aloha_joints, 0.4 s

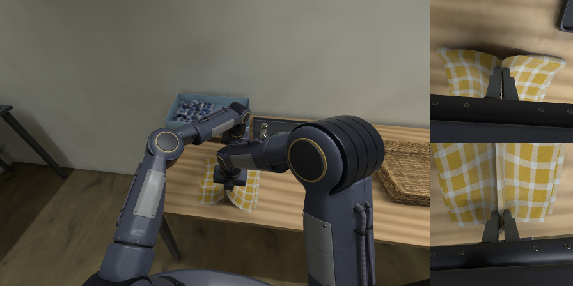R joints -41 48 -14 99 -18 38 46, 455 13 83, 14 -1 -99, -1 -100 1, 8. L joints -5 77 44 43 -62 84 38, 633 8 81, 0 0 -100, -1 -100 0, 2. Torso joints 568. Base. Head 8 45. Camera 55 12 725, 70 10 -71, 14 -99 0
[-0.088, 1.346, 0.767, 0.752, -1.083, 1.464, 0.662, 0.02, -0.724, 0.844, -0.245, 1.729, -0.320, 0.671, 0.797, 0.07, 0.568, 0.000, 0.000, 0.000, 0.141, 0.786]

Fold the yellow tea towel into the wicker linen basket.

[-0.118, 1.295, 0.771, 0.724, -1.056, 1.524, 0.646, 0.02, -0.742, 0.766, -0.237, 1.708, -0.309, 0.773, 0.780, 0.04, 0.569, 0.000, 0.000, 0.000, 0.140, 0.786]
